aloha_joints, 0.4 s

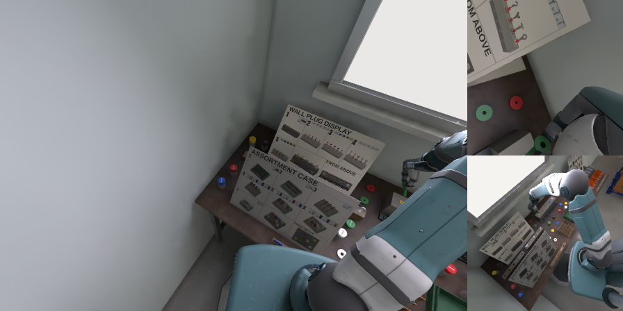R joints 38 44 91 28 -41, 503 -365 208, -40 -19 -90, 91 -5 -40, 0, tips 15 36 124, 16 57 126, 7 45 65. Torso joints 768. Base. Camera 11 188 910, 56 12 -82, 21 -98 0
[0.670, 0.773, 1.587, 0.488, -0.721, 0.00, 0.015, 0.036, 0.124, 0.016, 0.057, 0.126, 0.007, 0.045, 0.065, 0.768, 0.000, 0.000, 0.000]

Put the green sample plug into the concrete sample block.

[0.800, 0.807, 1.562, 0.331, -0.384, 0.01, 0.016, 0.043, 0.122, 0.017, 0.051, 0.124, 0.007, 0.045, 0.065, 0.768, 0.000, 0.000, 0.001]
